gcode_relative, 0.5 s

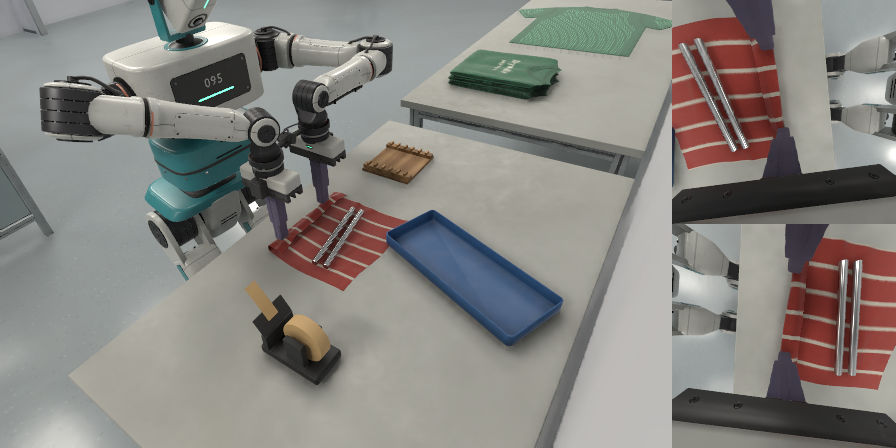R 422 -84 27, 0 0 -100, 99 11 0, 0. L 400 70 27, 0 0 -100, -99 -11 0, 0. Base. Camera 1065 -519 659, -57 53 -63, 73 68 -8

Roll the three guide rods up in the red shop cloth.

T1 G91 G1 X-3.1 Y-0.9 Z0.5
T2 G91 G1 X-1.9 Y-0.1 Z0.0
